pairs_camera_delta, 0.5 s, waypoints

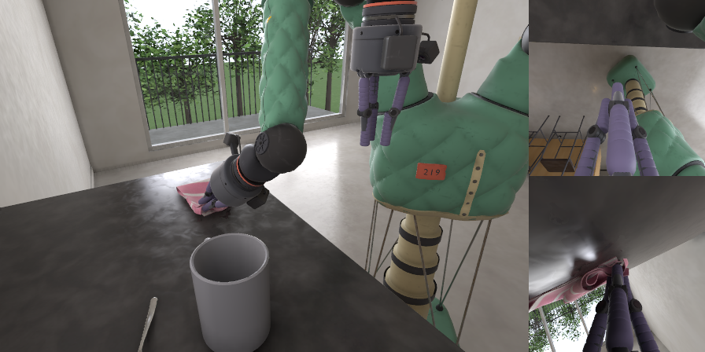R -119 56 627, -59 40 70, -62 32 -71, 4. L 162 -60 448, 3 91 41, -85 -19 50, 20. Camera 333, -3 -91 -41

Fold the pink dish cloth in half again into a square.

R: position x=+1 y=-8 z=+1 grip=+14 | L: position x=+0 y=+0 z=+0
